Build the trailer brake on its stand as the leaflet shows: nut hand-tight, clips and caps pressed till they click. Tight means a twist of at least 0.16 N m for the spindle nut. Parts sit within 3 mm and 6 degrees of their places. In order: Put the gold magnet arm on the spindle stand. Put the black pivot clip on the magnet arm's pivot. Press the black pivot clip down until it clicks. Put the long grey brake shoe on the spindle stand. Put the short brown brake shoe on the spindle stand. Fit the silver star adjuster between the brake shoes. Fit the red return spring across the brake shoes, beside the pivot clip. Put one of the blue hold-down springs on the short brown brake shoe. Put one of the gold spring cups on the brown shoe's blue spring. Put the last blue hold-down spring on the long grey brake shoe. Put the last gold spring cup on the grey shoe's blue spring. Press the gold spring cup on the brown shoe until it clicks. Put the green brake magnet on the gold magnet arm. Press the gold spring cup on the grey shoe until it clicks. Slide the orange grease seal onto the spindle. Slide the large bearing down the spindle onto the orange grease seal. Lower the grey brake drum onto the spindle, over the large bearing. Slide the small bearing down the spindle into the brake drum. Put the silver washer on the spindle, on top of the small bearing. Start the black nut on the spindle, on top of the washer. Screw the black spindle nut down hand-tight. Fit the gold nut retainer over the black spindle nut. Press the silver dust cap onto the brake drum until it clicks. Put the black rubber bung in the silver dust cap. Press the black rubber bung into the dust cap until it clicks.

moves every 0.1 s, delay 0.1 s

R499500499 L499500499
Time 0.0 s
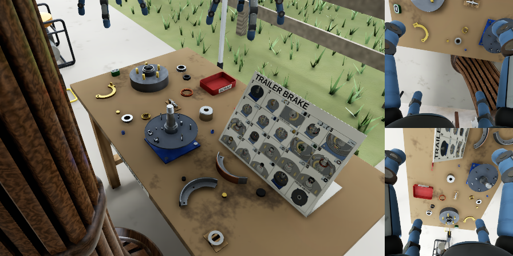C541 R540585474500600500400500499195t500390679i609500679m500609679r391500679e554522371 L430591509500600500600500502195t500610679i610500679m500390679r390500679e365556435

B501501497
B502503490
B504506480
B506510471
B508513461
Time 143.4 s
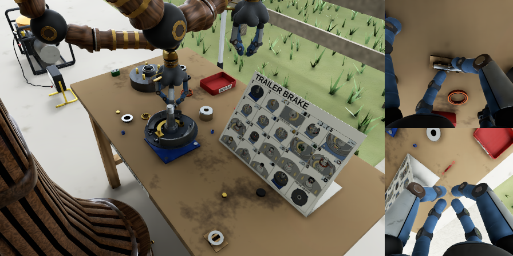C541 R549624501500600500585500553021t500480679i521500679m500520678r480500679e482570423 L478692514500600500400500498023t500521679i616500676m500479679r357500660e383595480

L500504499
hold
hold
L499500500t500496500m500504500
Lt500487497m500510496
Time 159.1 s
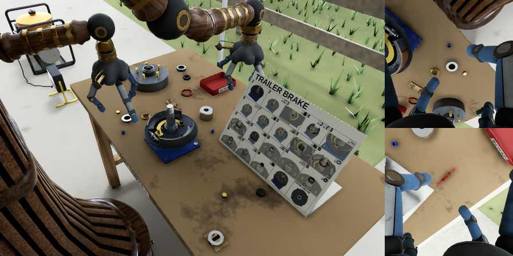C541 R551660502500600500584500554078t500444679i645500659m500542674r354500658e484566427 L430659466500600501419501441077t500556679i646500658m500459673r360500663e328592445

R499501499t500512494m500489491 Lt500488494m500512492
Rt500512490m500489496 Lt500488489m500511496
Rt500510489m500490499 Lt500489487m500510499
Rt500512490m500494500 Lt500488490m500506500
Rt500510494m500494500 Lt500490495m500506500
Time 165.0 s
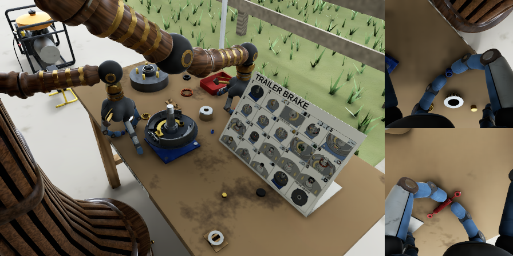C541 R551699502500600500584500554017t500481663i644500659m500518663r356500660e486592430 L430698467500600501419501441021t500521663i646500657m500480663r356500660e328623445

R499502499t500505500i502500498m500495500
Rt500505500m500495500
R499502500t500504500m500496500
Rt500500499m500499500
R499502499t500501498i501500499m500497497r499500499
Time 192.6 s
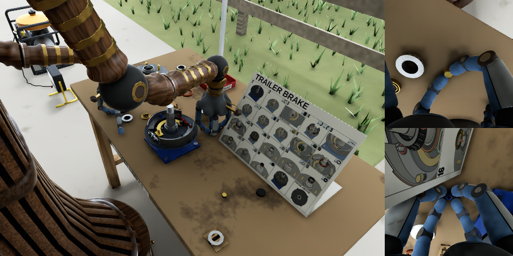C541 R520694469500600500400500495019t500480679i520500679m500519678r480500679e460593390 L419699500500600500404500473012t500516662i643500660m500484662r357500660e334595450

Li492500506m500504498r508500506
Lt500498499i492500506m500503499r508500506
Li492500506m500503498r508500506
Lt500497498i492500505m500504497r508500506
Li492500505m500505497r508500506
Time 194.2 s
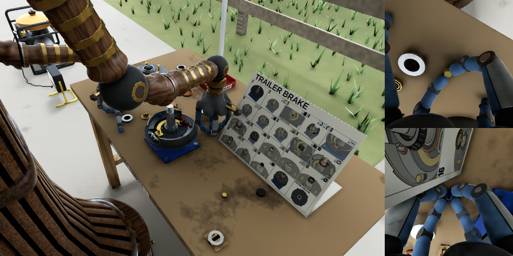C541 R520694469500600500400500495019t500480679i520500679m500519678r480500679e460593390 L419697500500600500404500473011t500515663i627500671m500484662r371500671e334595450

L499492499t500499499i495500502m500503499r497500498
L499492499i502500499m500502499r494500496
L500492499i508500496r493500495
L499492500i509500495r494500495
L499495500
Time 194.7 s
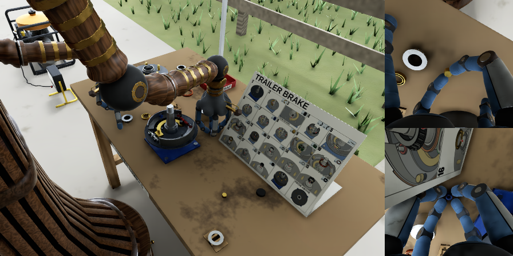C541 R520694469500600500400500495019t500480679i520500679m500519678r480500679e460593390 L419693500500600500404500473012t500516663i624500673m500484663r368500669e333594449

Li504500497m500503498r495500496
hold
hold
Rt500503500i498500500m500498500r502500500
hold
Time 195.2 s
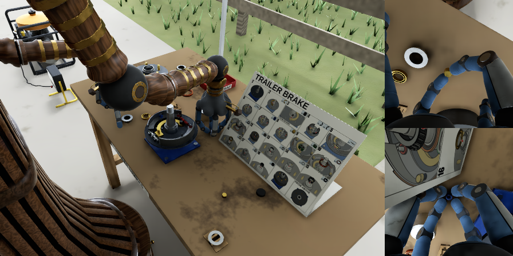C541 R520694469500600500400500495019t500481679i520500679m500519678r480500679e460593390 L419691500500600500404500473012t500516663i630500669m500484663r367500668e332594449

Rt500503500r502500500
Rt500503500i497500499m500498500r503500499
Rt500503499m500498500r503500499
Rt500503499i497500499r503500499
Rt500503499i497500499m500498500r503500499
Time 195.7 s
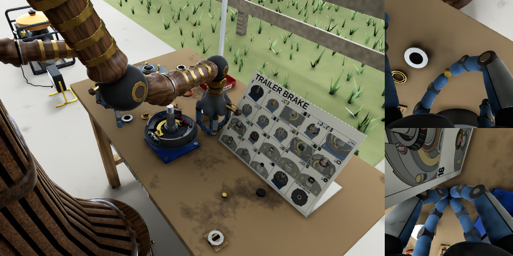C541 R520694469500600500400500495012t500485679i517500679m500517679r484500679e460593390 L419691500500600500404500473012t500516663i630500669m500484663r367500668e332594449

Rt500503499m499498500r503500499
Rr503500499
Rr503500499
Rm500497499
Ri497500499
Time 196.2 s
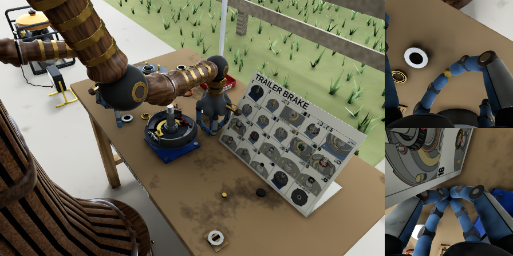C541 R520694469500600500400500495011t500487679i516500679m500517680r486500678e460593390 L419691500500600500404500473012t500516663i630500669m500484663r367500668e332594449

L499500499
R499497500 L499499499
R499492500 L499498499
R499486500 L499496499
R499481500 L499493499
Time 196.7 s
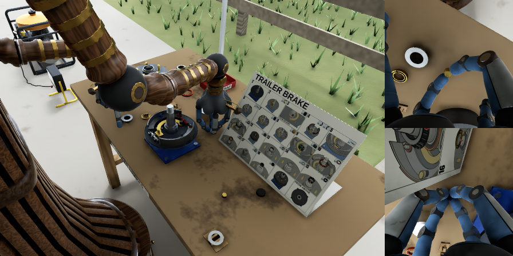C541 R520692469500600500400500495011t500487679i516500679m500517680r486500678e459593389 L419690500500600500404500473012t500516663i630500669m500484663r367500668e332594449

R499476501 L500491500
R499473501 L499489500
R499472500 L499487499
R498472498 L500486499
R497475494 L500485499
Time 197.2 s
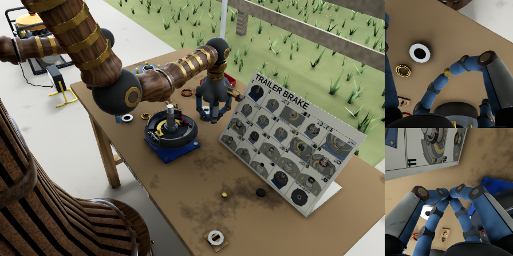C541 R520678469501600500400501495011t500487679i516500679m500517680r486500678e457594387 L418684500500600500404500473012t500516663i630500669m500484663r367500668e331594448

R495478491 L500484499
R491483486500499500500 L501485499
R488488482499498500500 L503486499
R486491478499497500500 L505487498
R484492476 L507488497
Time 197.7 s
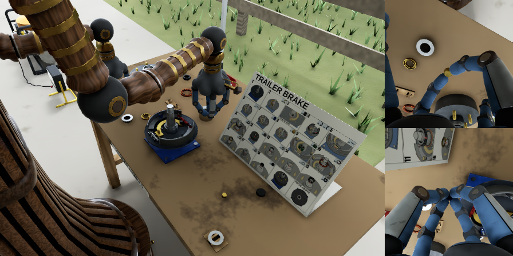C541 R516667462501600500400501493011t500487679i516500679m500517680r486500678e449596383 L420675500500600500404500473012t500516663i630500669m500484663r367500668e330594448

R483494475500498501500 L509489497
R483495475499498501500 L510490497
R483495476499498500500 L512491496
R481496478 L514492496
R478499479499499500500 L513493496
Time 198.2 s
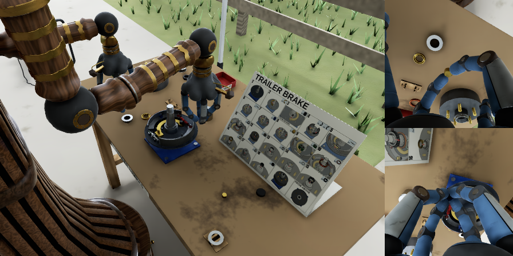C541 R506663450501600501401501489011t500487679i516500679m500517680r486500678e433598377 L426669498500600500404500473012t500516663i630500669m500484663r367500668e333595449

R477501481 L512493496
R477503483 L511494496
R478505486 L509494497
R482507489 L508496498
R486508492 L506497498
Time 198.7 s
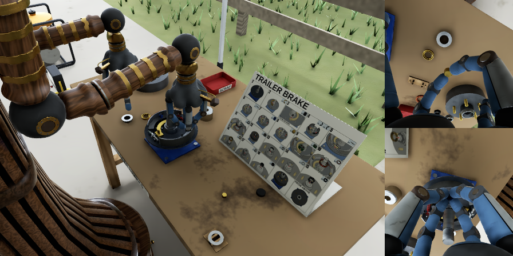C541 R494664441500600500401500489011t500487679i516500679m500517680r486500678e416598373 L432665496500600500404500473012t500516663i630500669m500484663r367500668e337596452

R491508496 L504498498
R495506499 L502499499
R498504499 L501500499
R499502499
hold
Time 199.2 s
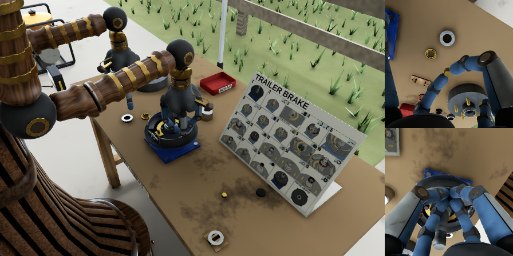C541 R491667439500600500401500489011t500487679i516500679m500517680r486500678e412598371 L434664495500600500404500473012t500516663i630500669m500484663r367500668e339596453

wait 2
R499502500
R499503500
R500504500
hold
R499503499
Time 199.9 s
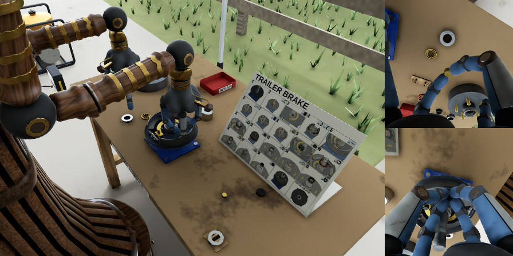C541 R491668439500600500401500489011t500487679i516500679m500517680r486500678e412598371 L434664495500600500404500473012t500516663i630500669m500484663r367500668e339596453

R499503499
R499503499
R500503500
R500503500
R499501500
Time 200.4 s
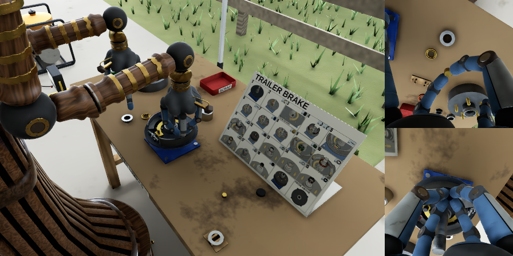C541 R491669439500600500401500489011t500487679i516500679m500517680r486500678e412598371 L434664495500600500404500473012t500516663i630500669m500484663r367500668e339596453

Ri499500499
hold
R500501499
hold
hold
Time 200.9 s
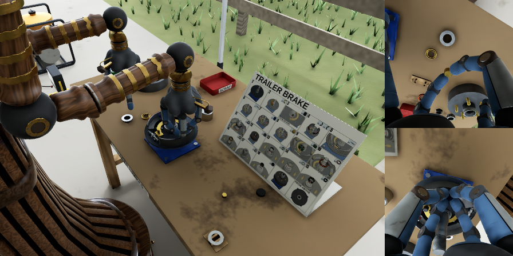C541 R491669439500600500401500489010t500487679i516500679m500517680r486500678e412598371 L434664495500600500404500473012t500516663i630500669m500484663r367500668e339596453

Rt500499500i501500500m500501500r498500500
Rt500497500i502500500m500502500
hold
Rt500497500i502500500m500502500r498500500
Rt500497500i502500500m500502500r498500500
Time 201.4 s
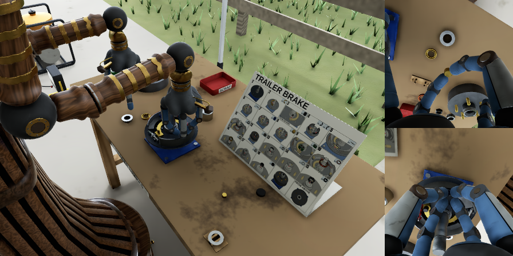C541 R491669439500600500401500489015t500484678i518500678m500518680r484500678e412598371 L434664495500600500404500473012t500516663i630500669m500484663r367500668e339596453

Ri502500500m500502500r498500500
Ri502500500m500502500r498500500
Ri502500500m500502500r498500500
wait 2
R499497500 L500501499
R500492499 L501501498
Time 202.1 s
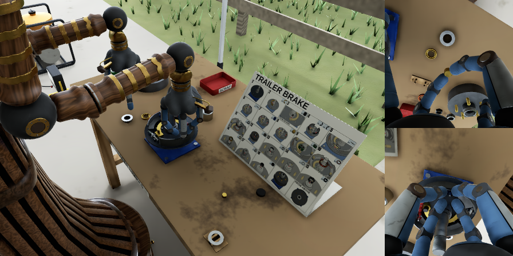C541 R491669439500600500401500489020t500482678i521500678m500522680r481500678e412598371 L434664495500600500404500473012t500516663i630500669m500484663r367500668e339596453

R502489497500503500500i501500500m500502500 L502500497
R504489494500506500500t500499500 L503500496
R506489490500510500500m500502500 L505500495
R508491486500514500500m500502500 L506500495
R510494484500516500500m500502500 L506500494
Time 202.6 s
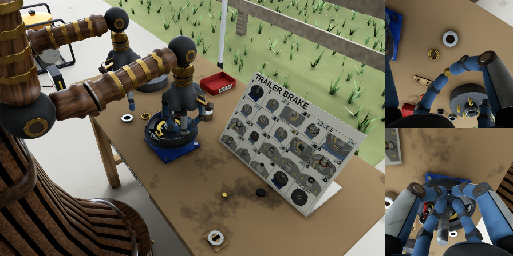C541 R493663436500600500400500501023t500481678i522500678m500523680r481500678e412597371 L436664494500600500404500473012t500516663i630500669m500484663r367500668e340597454

R511497484500518501500 L507500492
R511499484500518501500 L509500491
R511499484500518500500m500500499 L510500491
R510501485500518500500 L511500490
R509503486500518500500 L512500490
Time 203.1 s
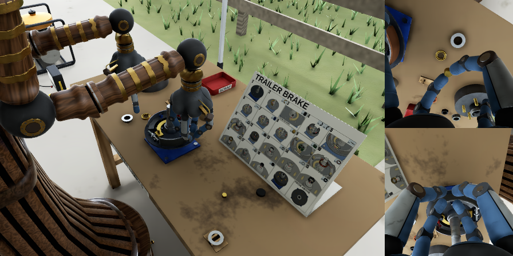C541 R499661427500600500406499534024t500481678i522500678m500525679r481500678e411597372 L441664489500600500404500473012t500516663i630500669m500484663r367500668e342597455

R509504487499518499500 L512500490
R510505487499518499500 L511500490
R509505488500518500500 L511500489
R509505488500518500500 L512500489
R509506487500518500500e500500505 L512500490
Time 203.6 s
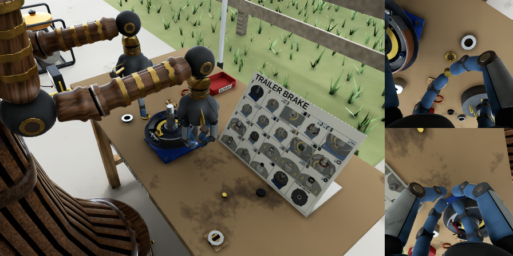C541 R505663420500600500424500565024t500481678i522500678m500525679r481500678e412597373 L448663484500600500404500473012t500516663i630500669m500484663r367500668e347598458

R509506487500518500500 L512501490
R508505488500518500500 L512501490
R508505488500518499500 L512501490
R509506487500518499500 L512501490
R508506487500518500500 L512501490
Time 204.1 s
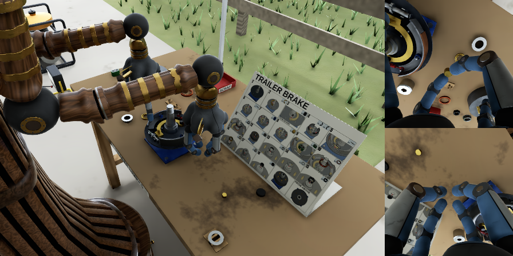C541 R510666413500600500450500587024t500481678i522500678m500525679r481500678e413598375 L455664478500600500404500473012t500516663i630500669m500484663r367500668e352598461

R509505488500518500500 L512501491
R509505488500518500500 L512501491
R509505487500518500500 L512502491
R509505487500518500500 L512504492
R509505488500518500500 L511505493
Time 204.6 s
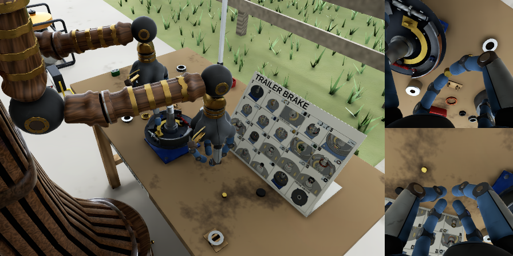C541 R515669406500600500483499599024t500481678i522500678m500525679r481500678e415598376 L462664473500600500404500473012t500516663i630500669m500484663r367500668e358599463

R509505488499518500500 L509506493
R508505488499518500500 L508507493
R508505487500518499500 L508507494
R509505487500518499500 L507507495
R509505488500518500500 L505506496
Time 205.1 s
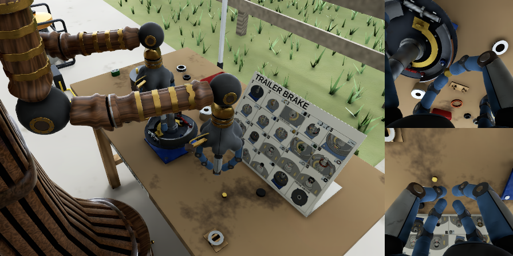C541 R520672399500600500518500598024t500481678i522500678m500525679r481500678e418598376 L467668470500600500404500473012t500516663i630500669m500484663r367500668e363599466

R509505488500518500500 L503506497
R508505488500518500500 L502506497
R506505489500516500500 L501506498
R505504491500513499500 L501505499
R504502494500509499500 L500504499
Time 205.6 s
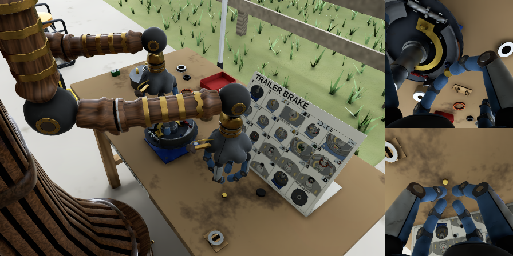C541 R525674393500600500549500587024t500481678i522500678m500525679r481500678e422599375 L469671468500600500404500473012t500516663i630500669m500484663r367500668e365598467

R502502496500506500500 L499503499
L499502500
hold
hold
hold
hold
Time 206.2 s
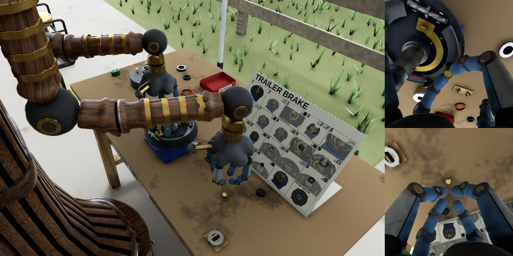C541 R526675391500600500556500583024t500481678i522500678m500525679r481500678e423599375 L469672468500600500404500473012t500516663i630500669m500484663r367500668e366598467

Rt500487500i536500509m500498490r465500510
R499502499t500481491i609500491m500498484r394500494 L499502500
R499505499t500488486i617500476r380500476 L499503500
R500506500t500496487
R500505500t500505493 L499502500
R499505500t500507497 L499502500
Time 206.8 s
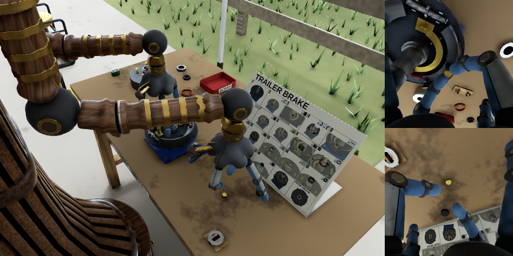C541 R526676391500600500556500583037t500466665i636500666m500522663r365500666e424599375 L469672468500600500404500473012t500516663i630500669m500484663r367500668e366598467

R498506500t500506498 L499502500
R499506500t500507499 L499502500
R499505499t500498500i500500501m500498499r501500500 L499502500
R499505499t500499499i495500505m500495497r504500503 L499502500
R499506500t500501500i501500500m501500500r499500499 L499502500t500499499i501500500m500504497
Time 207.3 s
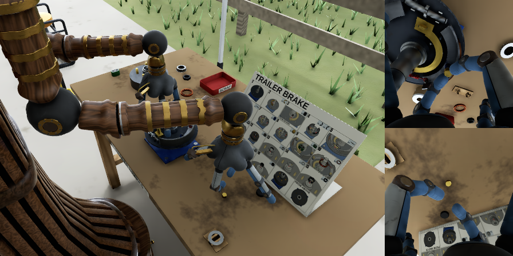C541 R526679391500600500556500583028t500475663i646500658m500522663r355500658e424599375 L469673468500600500404500473012t500516663i630500669m500484663r367500668e366598467

R499506500t500504499i499500501m500498499r500500501 L499502500
R499505499t500505498i496500503m500497498r506500505 L499502499
R499503499i492500507 L499502499
R499499500t500501501i504500496m500504502r497500497 L499500500
Rt500499501i507500494m500502501r491500493 L499500500
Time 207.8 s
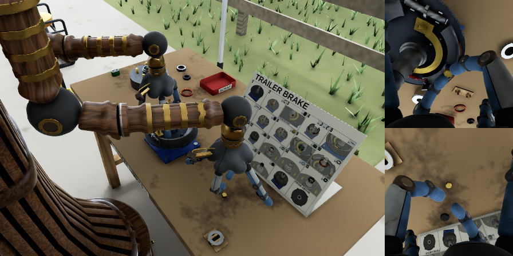C541 R526682391500600500556500583021t500478660i638500664m500518660r364500666e424599375 L469674468500600500404500473012t500516662i631500669m500485662r367500668e366598467

Rt500501500i503500497m500499500r494500495
Ri492500506m500496498r503500502
Ri492500506r508500506 Lt500498499m501502498
Rt500501499i492500506r508500506
R499502500t500499502i509500493m500506503r492500493 Lt500499499m500501499r497500498
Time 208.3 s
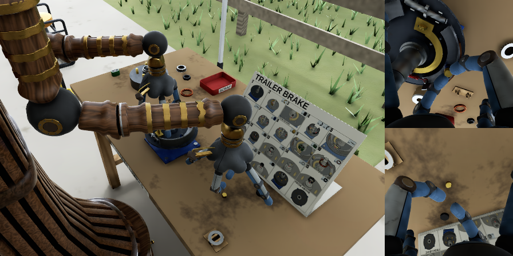C541 R526681391500600500556500583019t500478661i637500665m500517660r362500664e424599375 L469674468500600500404500473012t500516663i631500669m500485662r367500668e366598467

R499507500 Lt500499500m499501500r499500499
R499512499m500505503 Lt500501500m499500500r499500500
R499514499 Lt500502500m500499500
R498514500 Lt500503500m500498500
R499514500 Lt500503500m500497500r501500501
